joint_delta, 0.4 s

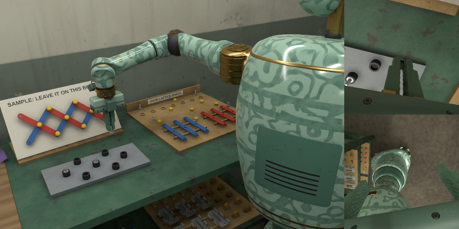R joints 137 51 -95 123 -97 121 -148, 344 -201 332, 0 0 -100, 0 -100 0, 110. L joints 104 63 96 96 -63 -94 -63, -70 659 91, 0 -1 -100, 93 -38 0, 6. Torso joints 318. Base. Camera -804 -140 628, 74 53 -42, 57 -82 -3

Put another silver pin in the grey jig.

L497669485356501481483498
